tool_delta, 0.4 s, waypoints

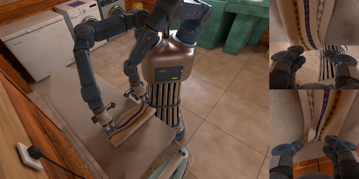R -208 655 360, 12 96 -24, 69 -25 -68, 44, tips 0 -34 116, 15 33 118, -15 32 117. L -29 655 529, 17 97 -17, -69 24 68, 43, tips 0 34 116, 15 -32 117, -15 -32 117. Camera 1586, -7 73 68, 100 10 0

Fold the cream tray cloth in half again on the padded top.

R494535425529500497500t500500500i500500500m500500500 L499466424472501500500t500500500i500500500m500500500
